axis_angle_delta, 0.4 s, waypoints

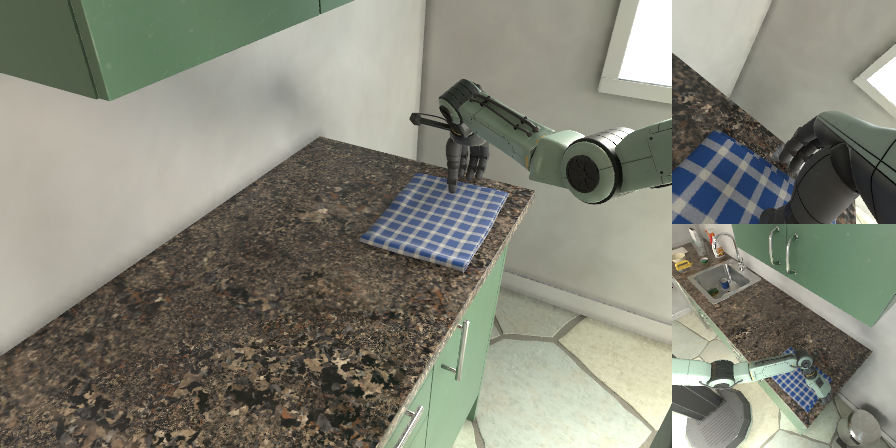R 521 593 27, -5 -1 -100, 100 5 -5, 64, tips 19 14 149, 27 97 150, 5 97 150, -16 99 145. Camera -571 223 681, 68 46 -57, 54 -84 -3

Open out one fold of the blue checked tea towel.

position: 0.0 0.1 -0.7; rotation: -0.06 0.99 0.13 0.2; gripper: 6.3; thumb: 0.0 -0.1 0.0; index: 0.0 0.0 0.0; middle: 0.0 0.0 0.0; ring: 0.0 0.0 0.0
